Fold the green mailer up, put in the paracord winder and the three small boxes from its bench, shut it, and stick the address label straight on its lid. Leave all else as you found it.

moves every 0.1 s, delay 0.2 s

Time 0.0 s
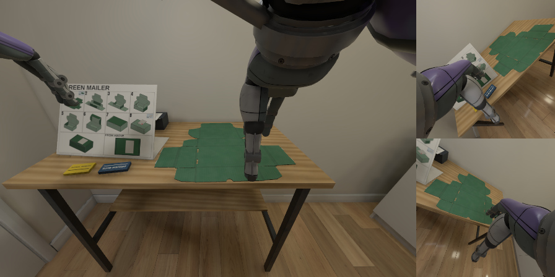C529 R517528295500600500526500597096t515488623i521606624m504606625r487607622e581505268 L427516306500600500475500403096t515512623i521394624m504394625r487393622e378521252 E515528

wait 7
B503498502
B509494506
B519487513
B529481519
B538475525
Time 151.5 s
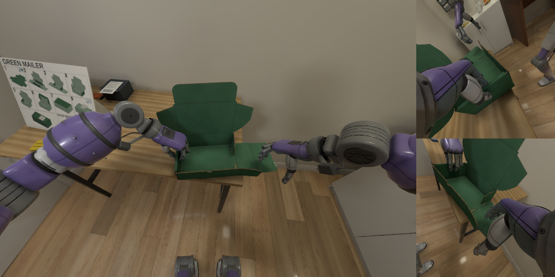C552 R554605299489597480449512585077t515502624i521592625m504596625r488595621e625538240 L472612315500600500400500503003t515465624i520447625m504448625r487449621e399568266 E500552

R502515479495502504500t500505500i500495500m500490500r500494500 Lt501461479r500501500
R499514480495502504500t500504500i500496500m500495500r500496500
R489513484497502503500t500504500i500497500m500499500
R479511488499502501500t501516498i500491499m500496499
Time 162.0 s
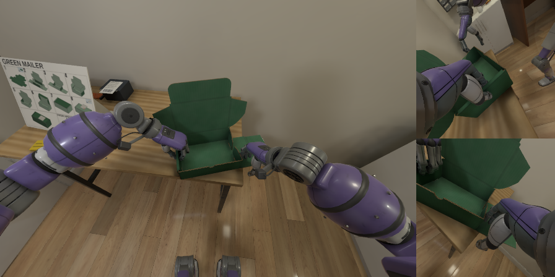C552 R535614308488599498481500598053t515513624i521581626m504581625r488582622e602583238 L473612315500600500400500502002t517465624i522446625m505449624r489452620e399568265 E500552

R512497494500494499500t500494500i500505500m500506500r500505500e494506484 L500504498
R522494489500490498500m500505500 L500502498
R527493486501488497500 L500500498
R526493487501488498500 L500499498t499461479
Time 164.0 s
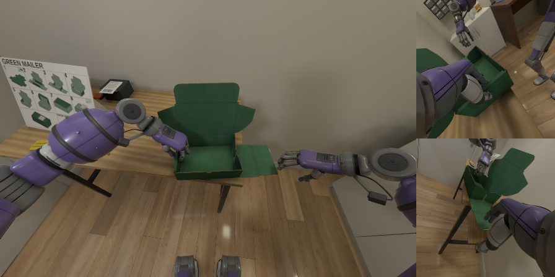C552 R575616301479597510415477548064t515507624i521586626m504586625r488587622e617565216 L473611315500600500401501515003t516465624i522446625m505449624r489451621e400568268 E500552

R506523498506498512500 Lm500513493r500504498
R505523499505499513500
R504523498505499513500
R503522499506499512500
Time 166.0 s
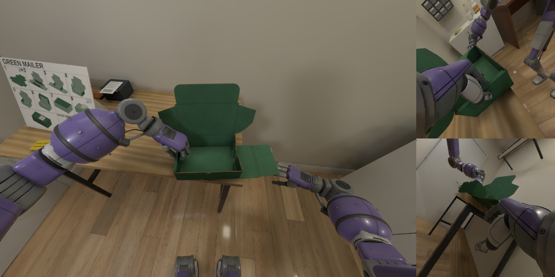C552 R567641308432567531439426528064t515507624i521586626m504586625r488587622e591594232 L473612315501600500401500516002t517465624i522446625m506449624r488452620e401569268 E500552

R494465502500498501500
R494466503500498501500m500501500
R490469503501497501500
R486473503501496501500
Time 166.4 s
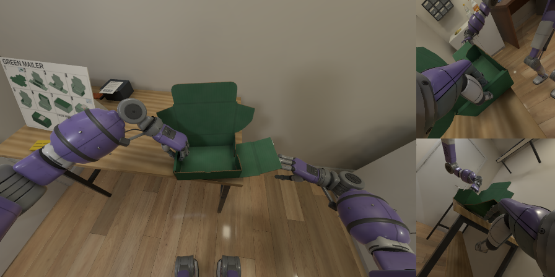C552 R565627309431566530439425526064t515507624i521586626m504586625r488587622e595591226 L473612315500600500401500516003t518466624i522447625m509449624r488452620e401569268 E500552

R484474502500496501500
R483475502500496502500e505496500
R481479503501495503500m500502500
R479484504501494503500
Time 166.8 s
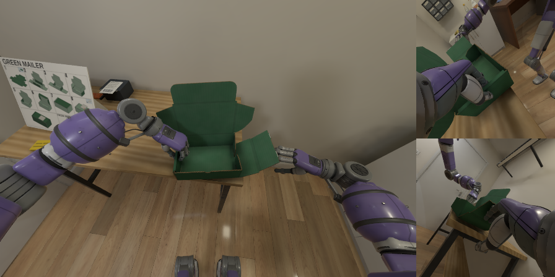C552 R560615310429565526439424523064t515507624i521586626m504586625r488587622e597589225 L472612315500600500401500516003t518466624i522447625m508449624r488452620e401569268 E500552

R479487505501493504500
R481489504501493504500
R487492503i500501500
Rm500499500
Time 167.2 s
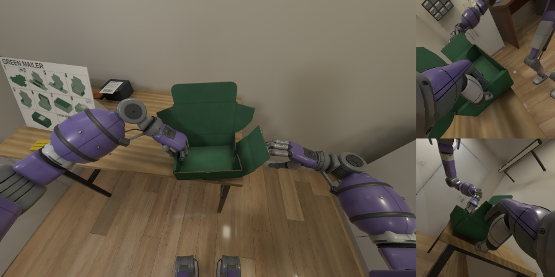C552 R552607310425562521440422517064t515507624i521585626m504587625r488587622e597589228 L473612315500600500401500516003t518466624i522447625m508449624r488452620e401569268 E500552

Ri500503500
hold
hold
Ri501503500
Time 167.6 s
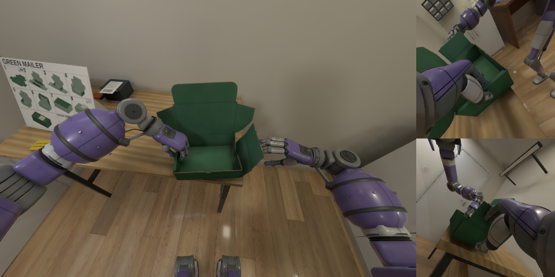C552 R548605311423560519441420514064t515507624i521585626m504587625r488587622e596590230 L473612315500600500401500516003t518466624i522447625m508449624r488452620e401569268 E500552

hold
R500501502i501503499
Ri500503499
R499500501
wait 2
R492499502500497501500
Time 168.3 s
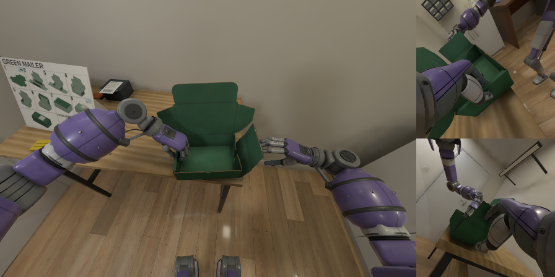C552 R548605311423560519441420514065t515507624i521587625m504587625r488587622e596590230 L473612315500600500401500516003t518466624i522447625m508449624r488452620e401569268 E500552

R485497503500495502500
R481496504500494502500i500502501
R480496504501494502500
R474498505500492501500
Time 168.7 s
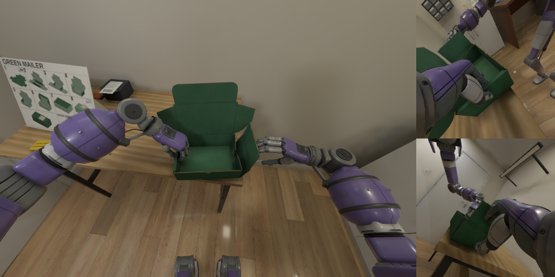C552 R545604311421559516442419512065t515507624i521587625m504587625r488587622e595591232 L473612315500600500401500516003t518466624i522447625m508449624r488452620e401569268 E500552

R469500506500491498500
R471503505499492493500i500501500
R475505504499493491500
R485504503500496493500i500501500e501496511
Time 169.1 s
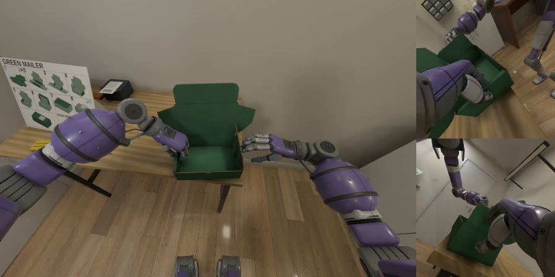C552 R535603313419559508442419505065t515507624i521588626m504587625r488587622e591592239 L473612315500600500401500516003t518465624i522447625m508449624r488452620e401569268 E500552

hold
R499501500500500499500i500499499
hold
R498501501500499499500t500503500i500499500m500498500r500497500
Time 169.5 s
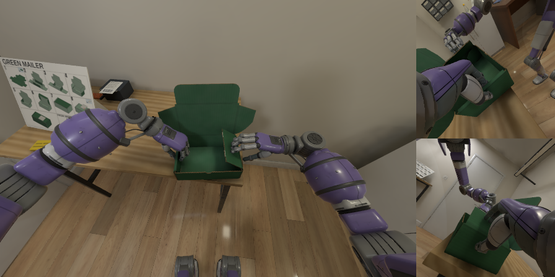C552 R529605314425566502434425501065t515507624i521588626m504585625r488587622e591591244 L473612315500600500401500517002t518465624i522447625m508449624r488452620e401569268 E500552

R494503505500497493500t500505500i500494500m500495500r500495500
R490505508500495486500r500495500
R490506507500496482500t500504500i500495500m500495500r500496500
R491507503500499481500t500505500m500499500
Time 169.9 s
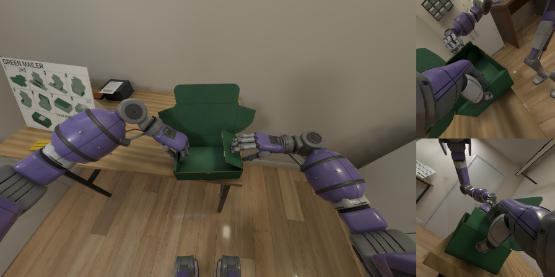C552 R528605314427568501432427500060t515509624i521585625m504584625r488584622e591591246 L473612315500600500401500516002t518465624i522447625m508449624r488452620e401569268 E500552

R492507501500500481500t501516498i500492500m500496500
R493507501500500482500t502526495i500486498m500493499
R495507501501500484500t500497500i500501500m500499501
R494506500501500487500
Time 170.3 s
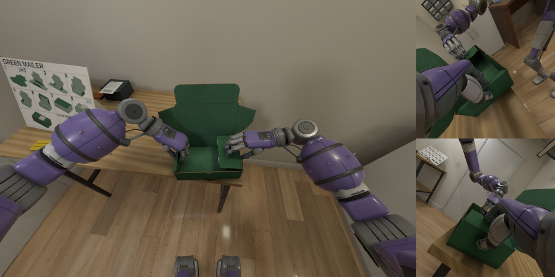C552 R525608315447585499415447498049t515516624i521579625m504580625r488580622e593587251 L473612315500600500401500517002t518465624i522447625m508449624r488452620e401569268 E500552

R495505500500500491500t499492501i500506501m500503501
Rt500495500i500504500m500502500
Rt500498500i500501500
Rt500501500i500499500
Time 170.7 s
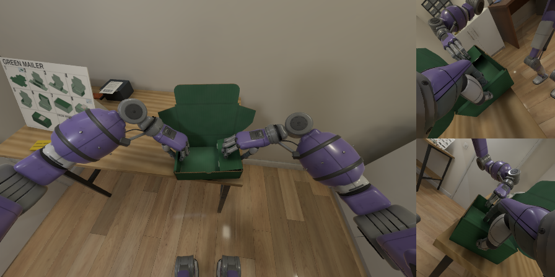C552 R524611315464593500407464497051t515513624i521580625m504580625r488580622e594584254 L473612315500600500401500516002t518465624i522447625m508449624r488452620e401569268 E500552

Rt500503500m500501501r500498500
R501504501500500495500t500506500i500495500r500495500
R502507501500500488500i499500500
R501508500500500484500t500505500i500501500m500499500r500495500
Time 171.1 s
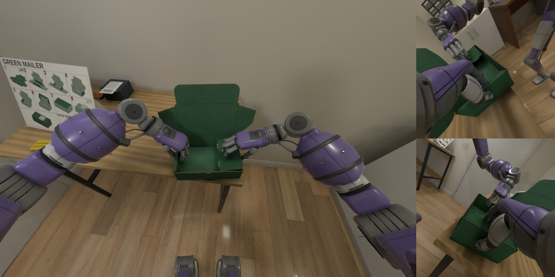C552 R524611315465594500406465497053t515514624i521581625m504582625r488579622e594584254 L473612315500600500401500517002t518465624i522447625m508449624r488452620e401569268 E500552

R499508500500500484500t500504500i500501500r499500500
R497508500500500486500t500504500
R497508501500500487500t500502500i500498500m500498500r500499500
R498505501500500492500t500505499i500495499m500497499r501499500
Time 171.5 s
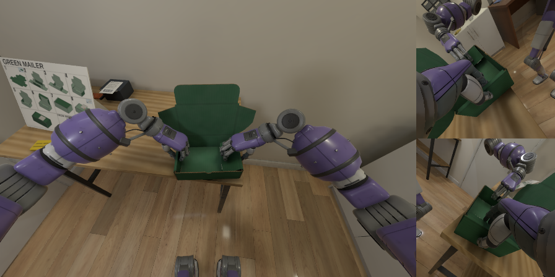C552 R525614315485599500401485497047t515519624i521581625m504582626r487577622e595582258 L473612315500600500401500516002t518465624i522447625m508449624r488452620e401569268 E500552

Rt500506499m500496499
R500501501500500499500i500496500r500499500
Rt501506499i500496500r500498500
Rt501507499i500496500m500497500
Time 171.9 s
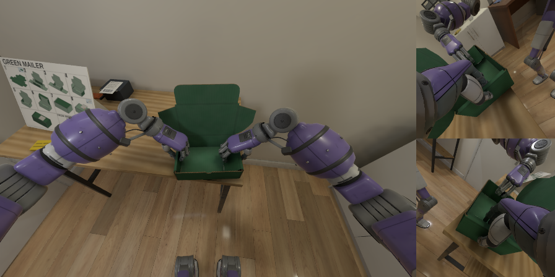C552 R525615315495600500400495497042t515522624i521578625m504579625r488576622e593581261 L473612315500600500401500517002t518465624i522447625m508449624r488452620e401569268 E500552

Rt501509499i500495500
Rt501510498i500494500m500497500r500498500
Rt501512498i500494500m500497500
Rt501514497i500493499m500496500r500498500
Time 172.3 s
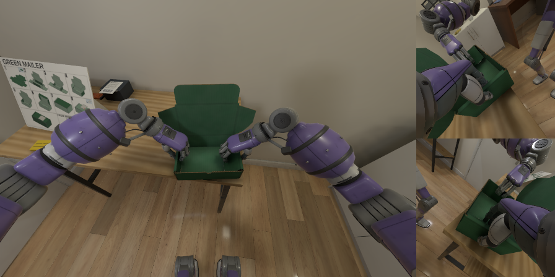C552 R525615315495600500400495497039t515523624i521577625m504577625r488575622e593581261 L473612315500600500401500517002t518465624i522447625m508449624r488452620e401569268 E500552

Rt501515497i500493499r500498500
Rt501516496i500492498m500496499r500498499
Rt501517496i499492499m500496499r500497499
Rt501517496m500496499
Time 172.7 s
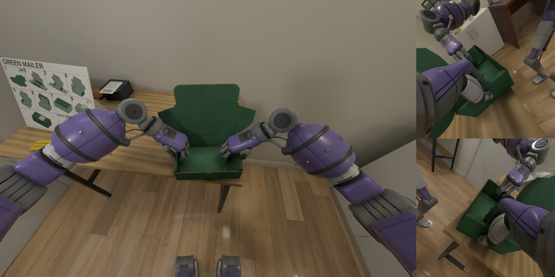C552 R525616315495600500400495497034t515525624i521573625m504574625r488572622e593581261 L473612315500600500401500517002t518465624i522447625m508449624r488452620e401569268 E500552

Rm500498500r500499500
Rt500512497i500498499m500501500
Rt500508499i501500500m500502501
Rt500508498i500501500m500501500
